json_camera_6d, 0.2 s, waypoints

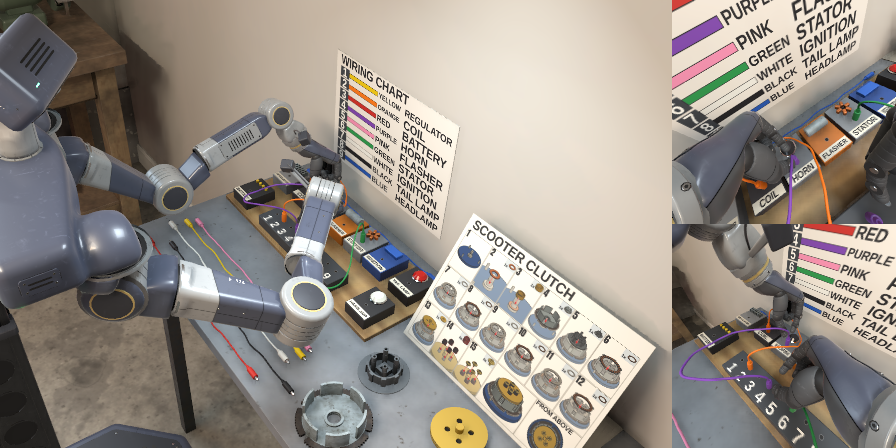R -70 -19 1602, -46 50 73, 52 -51 68, 8, tips 15 30 125, 15 63 125, 7 43 74, -10 40 66, -22 39 59. L -23 -83 1710, 4 92 40, -91 20 -38, 3, tips 15 -33 125, 16 -60 125, 7 -43 73, -10 -40 64, -21 -39 58. Base. Camera 1114, 4 -77 -63
{"right": {"position": [-0.070, -0.019, 1.602], "rotation": [-0.719, -0.694, 0.029, 0.523, -0.513, 0.681], "gripper": 0.008, "thumb": [0.015, 0.030, 0.125], "index": [0.015, 0.063, 0.125], "middle": [0.007, 0.043, 0.074], "ring": [-0.010, 0.040, 0.066], "little": [-0.022, 0.039, 0.059]}, "left": {"position": [-0.023, -0.083, 1.710], "rotation": [0.423, 0.346, -0.837, -0.905, 0.198, -0.375], "gripper": 0.003, "thumb": [0.015, -0.033, 0.125], "index": [0.016, -0.060, 0.125], "middle": [0.007, -0.043, 0.073], "ring": [-0.010, -0.040, 0.064], "little": [-0.021, -0.039, 0.058]}, "base": [0.000, 0.000, 0.000]}

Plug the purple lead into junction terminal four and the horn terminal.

{"right": {"position": [-0.067, -0.030, 1.578], "rotation": [-0.752, -0.637, 0.166, 0.554, -0.477, 0.683], "gripper": 0.009, "thumb": [0.015, 0.030, 0.125], "index": [0.015, 0.063, 0.126], "middle": [0.007, 0.043, 0.074], "ring": [-0.010, 0.040, 0.066], "little": [-0.022, 0.039, 0.059]}, "left": {"position": [-0.027, -0.108, 1.695], "rotation": [0.422, 0.337, -0.842, -0.906, 0.200, -0.374], "gripper": 0.008, "thumb": [0.015, -0.031, 0.125], "index": [0.015, -0.063, 0.125], "middle": [0.007, -0.043, 0.074], "ring": [-0.010, -0.040, 0.065], "little": [-0.021, -0.039, 0.060]}, "base": [0.000, -0.001, -0.001]}
